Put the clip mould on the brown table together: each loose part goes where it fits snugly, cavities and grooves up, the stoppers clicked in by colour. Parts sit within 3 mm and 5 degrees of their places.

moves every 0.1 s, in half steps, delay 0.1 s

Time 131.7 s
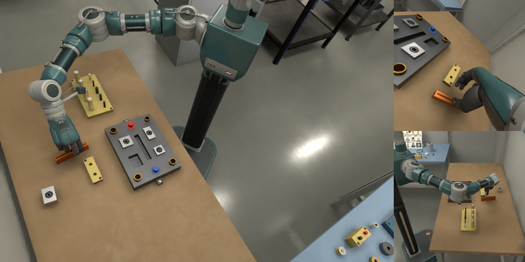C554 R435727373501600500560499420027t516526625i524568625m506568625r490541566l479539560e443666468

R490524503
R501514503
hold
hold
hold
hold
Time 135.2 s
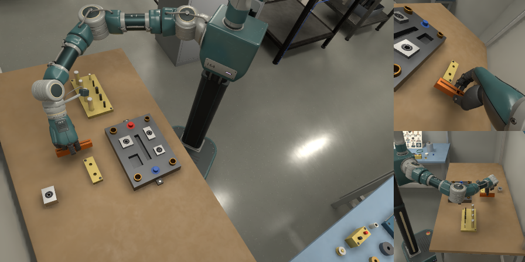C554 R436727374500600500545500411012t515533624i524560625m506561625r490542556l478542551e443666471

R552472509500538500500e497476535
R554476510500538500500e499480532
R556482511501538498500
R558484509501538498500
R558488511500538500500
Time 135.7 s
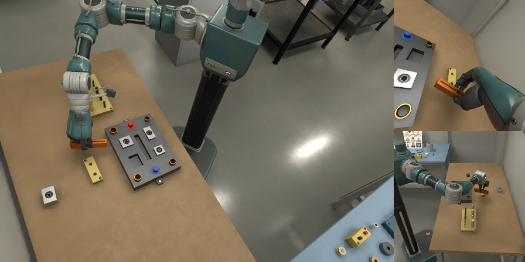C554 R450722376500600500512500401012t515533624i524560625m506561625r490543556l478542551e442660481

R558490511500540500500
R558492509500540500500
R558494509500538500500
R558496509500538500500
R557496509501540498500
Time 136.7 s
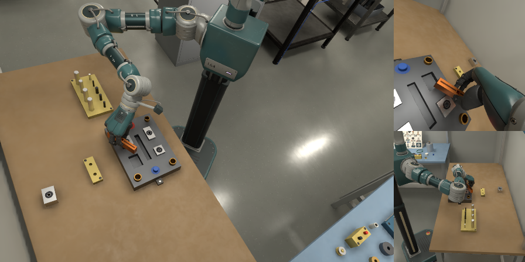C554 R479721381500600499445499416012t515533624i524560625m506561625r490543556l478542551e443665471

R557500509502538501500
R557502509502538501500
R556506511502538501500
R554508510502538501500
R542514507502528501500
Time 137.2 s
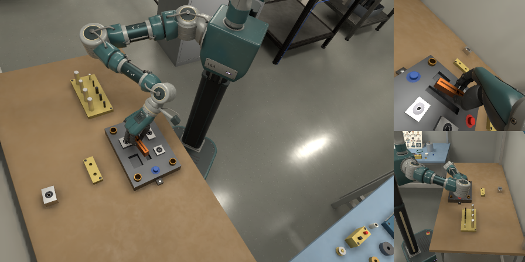C554 R494723384499600499418499443012t515533624i524560625m506561625r490543556l478542551e449673448

R524518505500514500500
R507516503
R503506503
hold
hold
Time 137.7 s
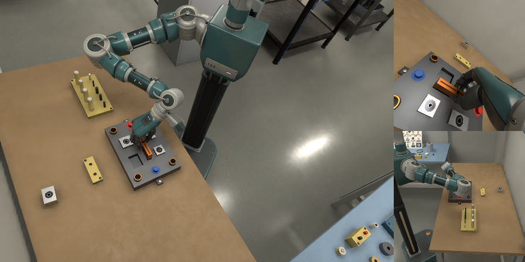C554 R497726384499600499414499448012t515533624i524560625m506561625r490543556l478542551e451676445

hold
R502496501
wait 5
R502496501
R502498501t503530487i497484494
hold
hold
hold
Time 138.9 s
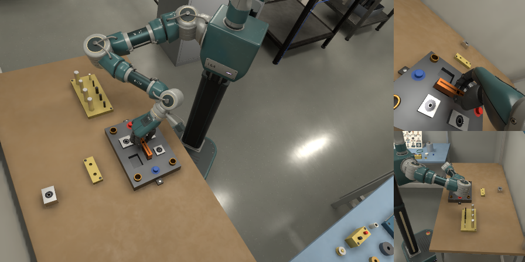C554 R497727384499600499414499448012t514533624i524560625m506561625r490543556l478542551e451677445

R504496501500502500500
R502500501502502501500
R502506501502502501500
R502508501
R504508501
R504506501e497498501
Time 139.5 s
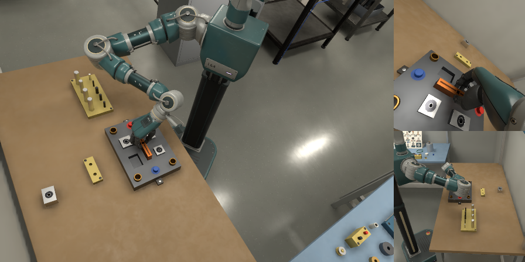C554 R497729384499600500414499449012t514533624i524560625m506561625r490543556l478542551e452678445

R502506501e497498503
R501508503e499500504
R501510503e500502504
R501510503e500504504
R500508504e500504504
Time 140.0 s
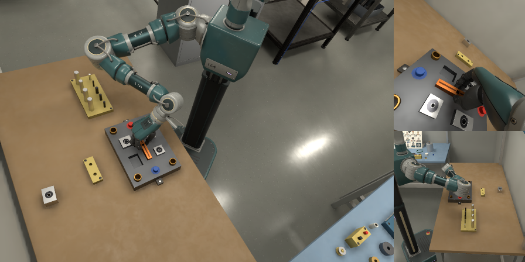C554 R497731384499600500414499449012t514533624i524560625m506560625r490543556l478542551e452678445

R501496503e499500502
Re499498502
hold
hold
hold
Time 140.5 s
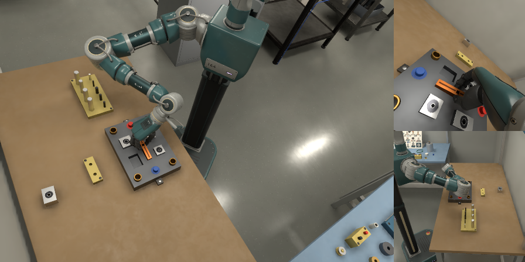C554 R497731384499600500414499449012t514533624i524560625m506560625r490543556l478542551e452678445

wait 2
R503498503
R503500503
R503504503
R503508503
R503508503
R503510503
hold
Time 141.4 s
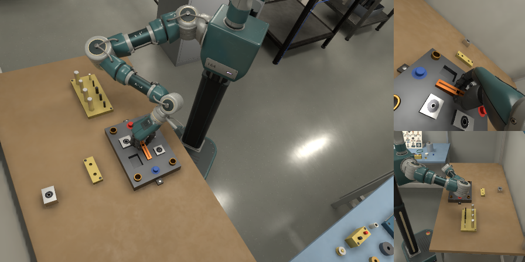C554 R497731384499600500414499449012t514533624i524560625m506560624r490543556l478542551e452678445

R502496501500500500500
hold
hold
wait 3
R503490503
R503484503i497484493m500487495
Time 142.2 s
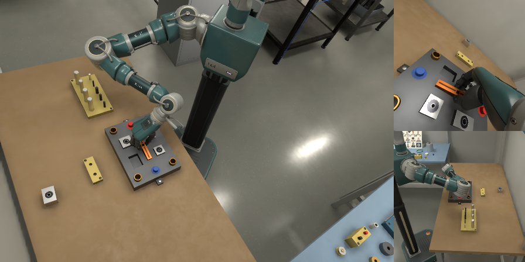C554 R497731384499600500414499449012t514533624i524560625m506560624r490543556l478542551e452678445

R504478501
R504478501
R504484501
hold
hold
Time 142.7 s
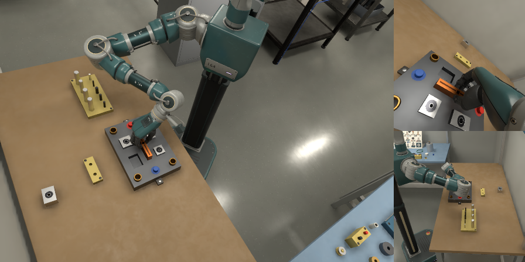C554 R497728384499600500414499449012t514533624i523560625m506561626r490543556l478542551e452677444

hold
hold
hold
hold
R502496501500502500500
R501494503496504499500
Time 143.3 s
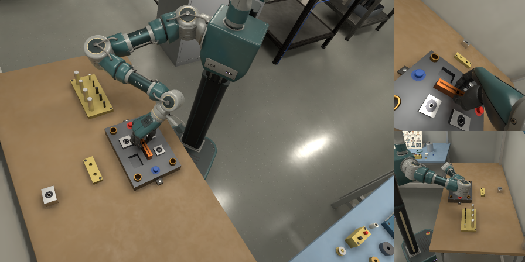C554 R497728384499600500414499449012t514533624i523560625m506561626r490543556l478542551e452677444

R501498503496504499500
R501502503
R504506501
R504506501
R504508501
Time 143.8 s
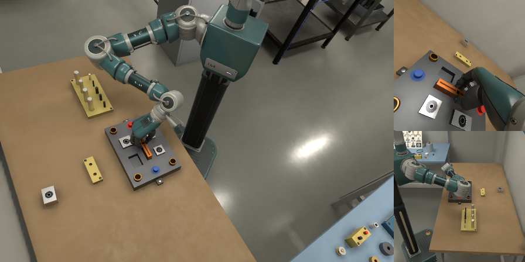C554 R497729384500600498413499451012t514533624i523560625m506561626r490543556l478542551e452678445

R502508501
R502508501
R504506501m499486493
R504506501
hold
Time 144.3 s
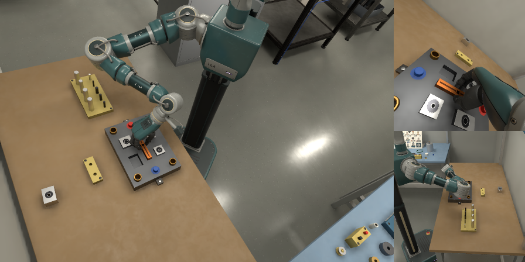C554 R497732384500600498413499451012t514533624i523560625m506561626r490543556l478542551e452680445

R504500501
hold
hold
Rt502516495i499492497m500493497
R502496501t500499500i500499500m500499500
R502490501i500501500m500501500
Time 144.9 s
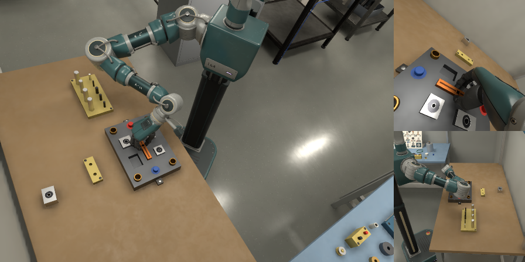C554 R497733384500600498413499451012t514533624i523560625m506561625r490543556l478542551e452680446

R502486501t500499500i500502500m500502500
R502476501t500499500i500502500m500502500
R496470499t500501500i500500499m500500499
R478470485500502500500t501495500i500506500m500505500r500500503l500499503e489474506
R458474469t501490500i500511500m500510500r500499504
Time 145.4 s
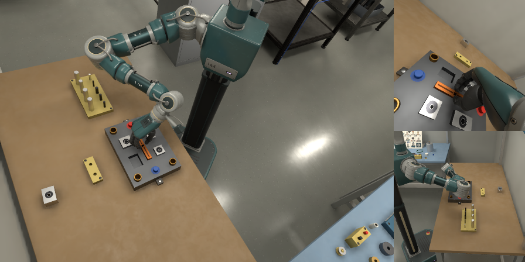C554 R496728384500600498413499451017t514531624i523562625m506563626r490543556l478542551e452678445

R439480453500502500500t501485500i500516501m500515500r500498507l501498506
R427486444i501511500
R420490440500502500500r500500504l500500503
R418492439499504502500r500500502l500500502e495482502
R417494436r500500502l500500502e498482495
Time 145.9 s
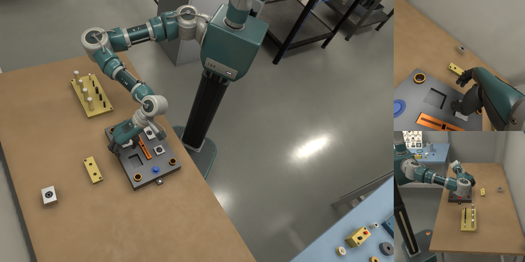C554 R480724371500600499412500453046t515516624i524578625m506578625r490541563l479540557e449672448

R417496436500502500500
R417498438500502500500r500500502
R417500438l500500501
R417500436499502502500
R417500436e514492463
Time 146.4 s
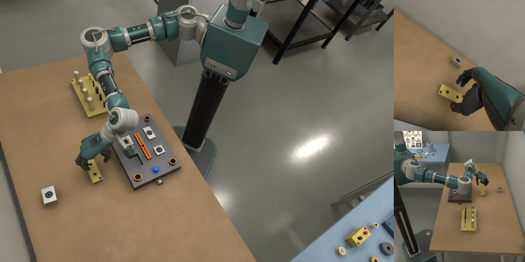C554 R457723355500600499411500455048t515515624i524578625m506578625r490541566l478540559e450670445

R419502437499502502500r500499500
R419504437499502502500
R422510440
R429514445499502502500
R444520455499504502500
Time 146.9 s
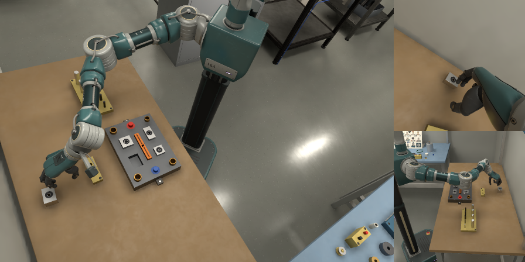C554 R435725338501600500410501456048t515515624i524578625m506578625r490540566l478539559e455669433

R462524466
R480526484
R495524496
hold
R506504502
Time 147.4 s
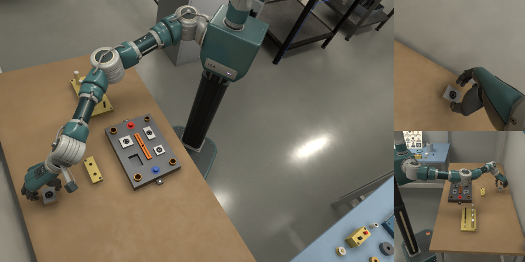C554 R425731331500600500409501458048t515515624i524578625m506578625r490540566l478539559e462671424

hold
R504500501
hold
hold
hold
R506506502
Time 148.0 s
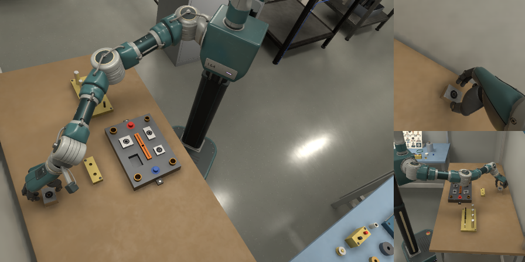C554 R425732331500600500409500458048t515515624i524578625m506578625r490540566l478539559e463672424

R506516502
R504524501
R503524503t500503500i500498500m500497500
R503518503t500505500i500495500m500495500
R503508503t500505500m500495500
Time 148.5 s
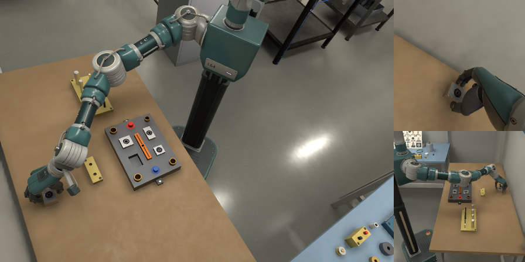C554 R425737331500600500409500458045t515516624i524577625m506577625r490540566l478539559e464674423

Rt500505500i500495500m500495500
Rt500504500i500495500m500495500
Rt500504500m500499500
Rt500501500i500501500m500501500
R504498501t501510498i499496499m500495498r500500499l501500499
Rt502521495i498490498m500489497r500500497l501500497
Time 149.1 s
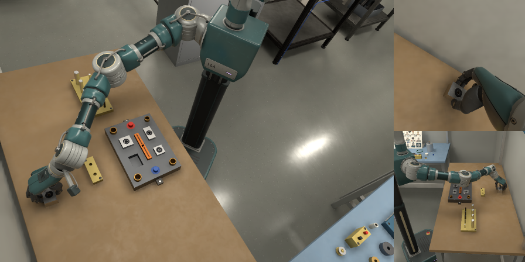C554 R425737331500600500409500458036t515521625i524573626m506573626r490540566l478539559e464674423

Rt503528491i498485496m499485495
Rr500500497
Rt503528491i499485497m499486496r500500497l500500498
Rl500500498
R503496503r500500497l501501498
Rm500486495r500500497l501501498
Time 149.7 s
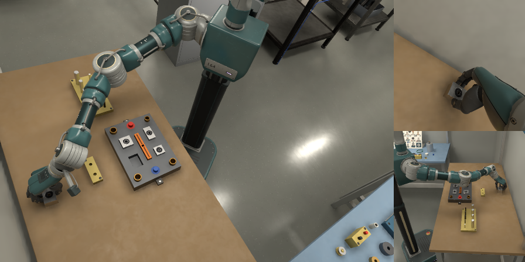C554 R425738331500600500409500458032t515524624i524571625m506571625r490540561l479540555e464674423

hold
Ri498486496r500501497l500500498
hold
Rt502528491l500500498
R503488503
R505472504r499501499l500501499
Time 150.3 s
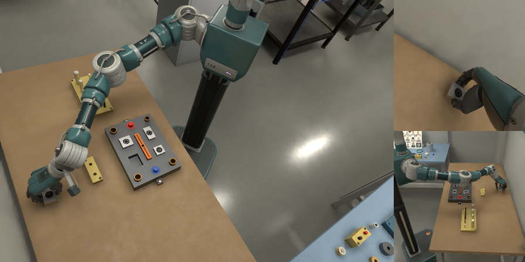C554 R425737331500600500409500458032t515523624i524571625m507571625r490540557l479541552e464674423

R514452508e485476511
R528436515498498499500e474470524
R549434527500496500500r500502499
R570442540500496500500
R587458548500496500500
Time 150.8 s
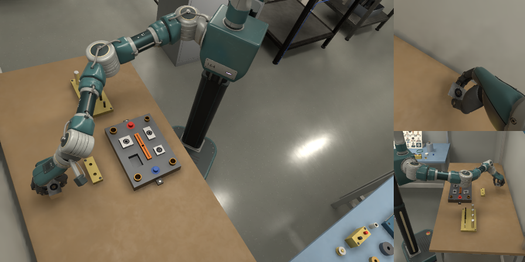C554 R434724336500600500410500456032t515523624i524570625m507571625r490542556l478541551e456669432

R593470553500496500500
R597480554e482494530
R597488554503496499500
R598492552503496499500
R598496552501496498500
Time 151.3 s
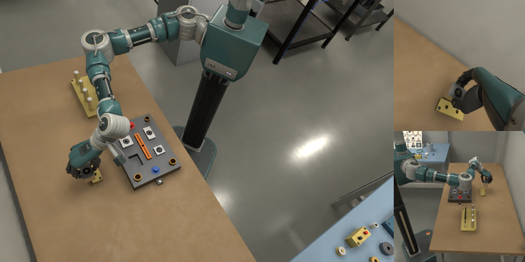C554 R456720348499600499412499453032t515523624i523570625m507571625r490543556l478541551e452668439

R598498552500496500500
R597500554502496501500
R596502552503496499500e504508495
R593504548501496498500e505508491
R580506543500496500500e509512488
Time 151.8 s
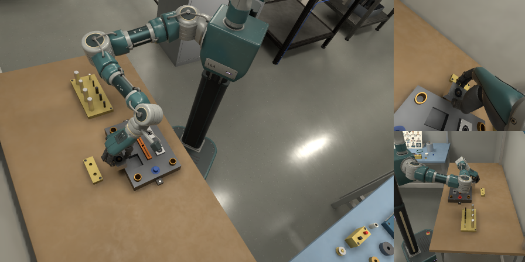C554 R482721363500600499413499450032t515523624i523570625m507571625r490543556l478541551e452671441

R564512535e509516488
R543516523e508514490
R524518511
R509514504
hold
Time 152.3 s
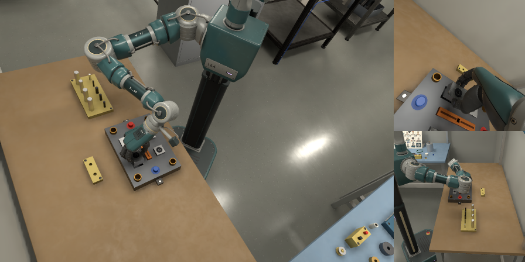C554 R492725368499600499414499449032t515523624i523570625m507571625r490543556l478541551e454674439

hold
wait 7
R502498501
hold
hold
hold
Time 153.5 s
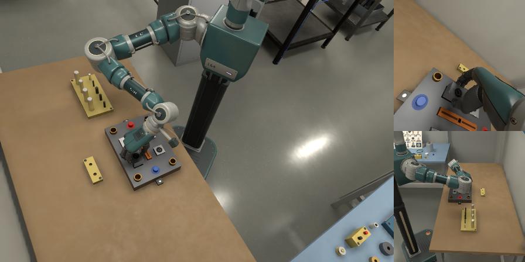C554 R492726368499600499414499449032t515523624i523570625m507571625r490543556l478541551e454675438

R502498501502498501500
R503502499
R503506499502500501500
R504506501502500501500
R504506501
R504506501
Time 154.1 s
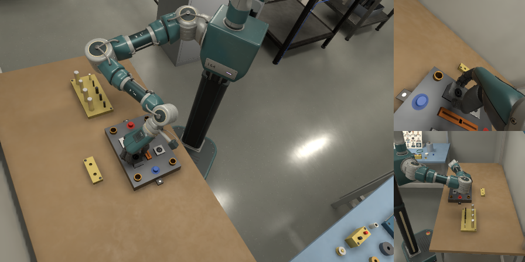C554 R492728368499600501414500448032t515523624i523570625m507571625r490543556l478541551e454675438

R502506501
R502506501
R502506501
R504506501
R502508501
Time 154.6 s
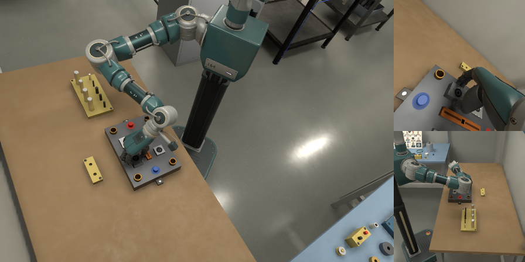C554 R492730368499600501414500448032t515523624i523570625m507571625r490543556l478541551e454677438

R502508501
R502506501
R502502501
hold
hold
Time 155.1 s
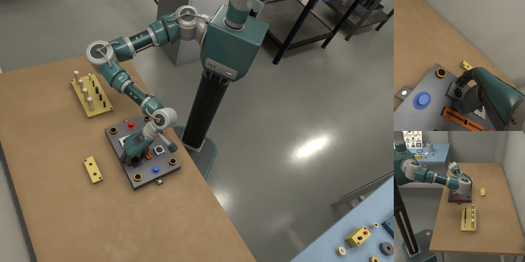C554 R492733368499600501414500448032t515523624i523570625m507571625r490543556l478541551e455678438

R502500501t501515497i500493499m499493498
R502498501t500501500i500499500m500499500
R504492501t500499500i500501500m500501500
R502486501t500499500i500502500m500502500
R504474501t500499500i500502500m500502500
R500462504t500502500i500499500m500499500
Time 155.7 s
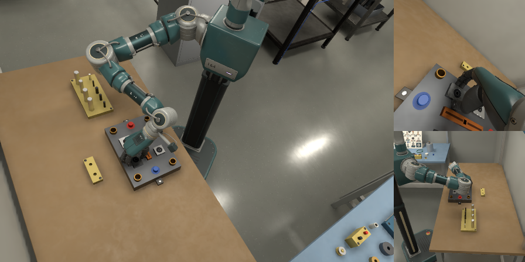C554 R492732368499600501414500448036t515520625i524572626m507572626r490543556l478541551e455677438

R490446515500496500500t500501500i500498500r500499502l500499502e483468517
R475434527500492500500t500502500r500497503l501497503e471458538
R456438548500490500500m500499500r500498506l500498505e461458569
R442448563500488500500r500499504l500499503e456460599
R433462575500488500500t500501500r500500503l500500502
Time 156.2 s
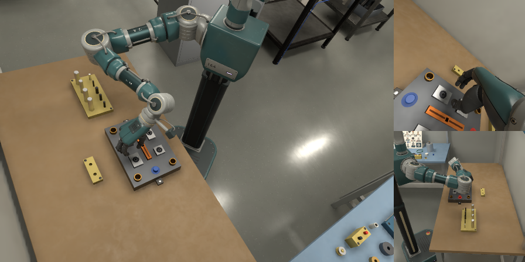C554 R486718373499600501417500445033t515522625i524570626m507571626r490540559l479539554e449669446

R429474580500490500500r500500502l501500502
R428486582500490500500r500500502
R428492582500488500500r500500502
R430494583500488500500r500500502l500500502
R431496585500488500500r500500502
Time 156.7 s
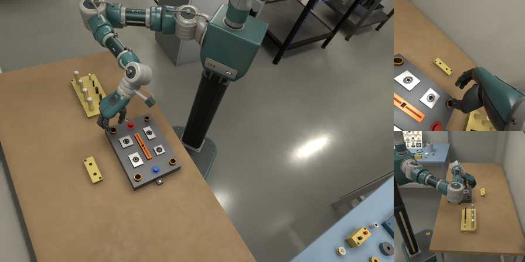C554 R467712394499600500423499436033t515523625i524570626m507571626r490540563l479539557e442661480

R433498586500490500500r500500502
R433498586498490499500l500500501
R435500587499488497500
R436502589500488500500e562460613
R439504588500490500500
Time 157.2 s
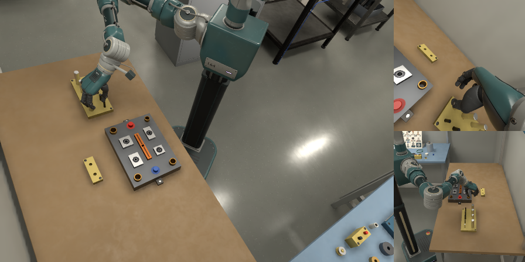C554 R448712416500600500430500428033t515523625i524570626m507571626r490540566l478539559e451649515

R443506581498492499500
R455510568500492500500
R466514551500494500500
R481520527500496500500
R494522511
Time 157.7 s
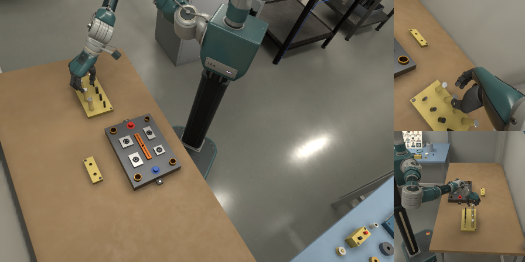C554 R434714436500600500436500423032t515523625i524570626m507571626r490540566l478539560e464641533

R502514501
hold
hold
hold
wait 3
R501500496
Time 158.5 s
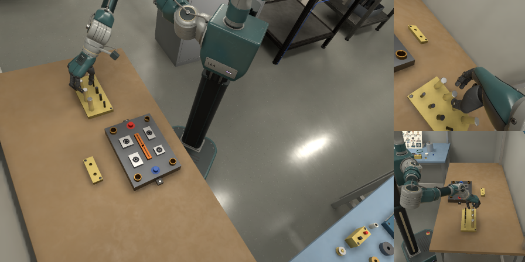C554 R433717438500600500437500422032t515523625i524570626m507571626r490540566l478539560e464641533

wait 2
R502498501
hold
R502500501
R500508500
R497518501
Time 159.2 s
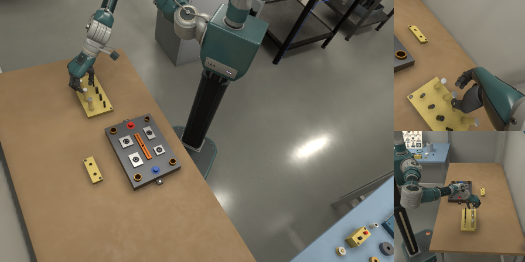C554 R433717437500600500437500422032t515523625i524570626m507571626r490540566l478539560e464641533

R499530502
R502540501
R503534499
R503522499t500504500i500496500m500496500
R502512501t500506500i500494500m500494500
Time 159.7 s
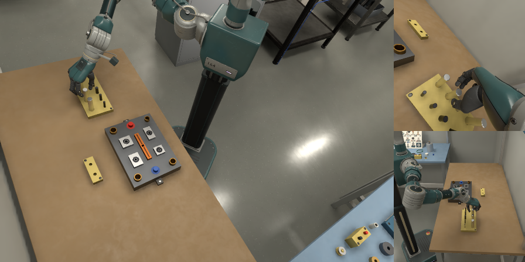C554 R432725437500600500437500422032t515523625i524570626m507571626r490540566l478539560e462642531

R503508499t500506500i500494500
Rt500506500i500494500m500494500
Rt500505500i500494500m500494500
Rt500506500i500494500m500494500
Rt500504500i500494500m500494500
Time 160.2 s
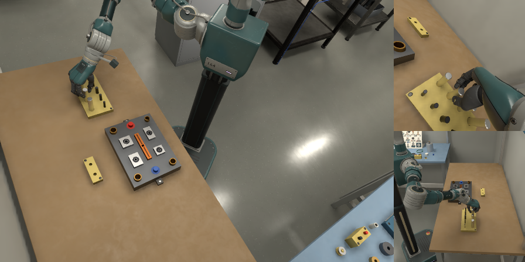C554 R432727437500600500437500422017t515531625i524562626m507563626r490540566l478539560e461643530

Rt500501499m500499499
Rt501508498i499497499m500496498
Rt501515496i499495498m499494497r500500497l501501498
Rt501517495i499495497m499493497
R502498501t501513496i499495498m499494498r500500497l501501497
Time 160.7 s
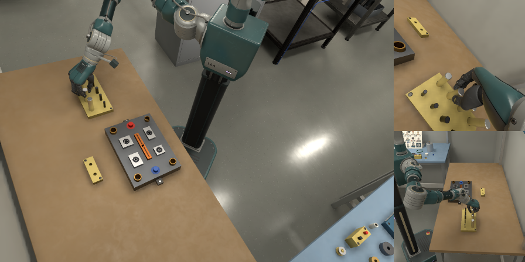C554 R432727437500600500437500422013t515531625i524559626m507560626r490540565l479539559e461643530

R502492501r500500497l501500498
R502482501m500494497r500500497l500500498
R504468500i499494498m500493497l500500498e510498512
R504458500r500500497l500500498
R504444500t501513496i499493498l500501498
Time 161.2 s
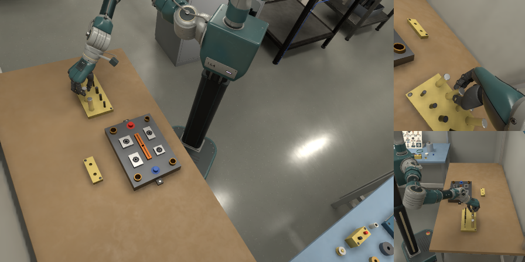C554 R432724437500600500437500422012t515533625i524559626m506561626r490540561l479540555e463642531

R506434496t501514496m500492497r500501497l500501498
R511422487t501515495i498492497m500492496l500501498
R517418477l500501498
R529434462r499501499
R539458448r499501499
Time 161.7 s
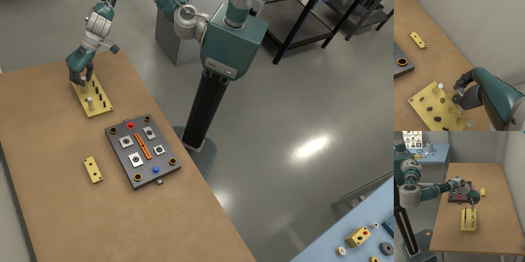C554 R435704434500600500437500422011t515533625i524558625m506560625r490541557l478541552e464640533

R552482430e453530448
R559494418
R566498412t502516495i499493498r500501499l500500499
R568498410
R568498410499500502500
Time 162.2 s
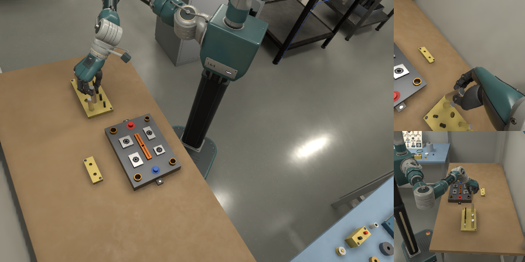C554 R447701417500600500437500422011t515533625i524558625m506560625r490542556l478542551e453647519

R568498412
R568498412
R568498412
R568498412e489532372
R568498412e498524375
